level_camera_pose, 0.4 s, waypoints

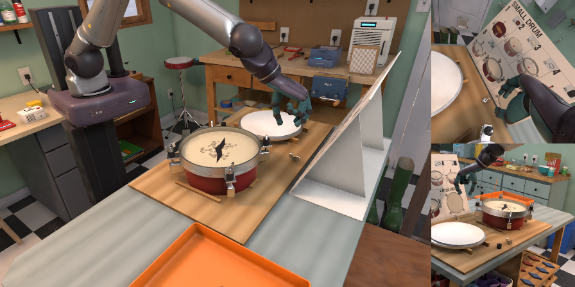R 178 327 672, 1 100 0, 100 -1 -6, 28, tips 15 25 124, 24 68 125, 7 68 126, -10 40 66, -22 39 59. Base. Camera 469, -2 50 87, 100 5 0
R544582418501600500600499494028t500500500i500500500m500500500r500500500l500500500 B500500500

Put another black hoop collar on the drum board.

R539582417500600500584500446030t500499500m500501500r500500499
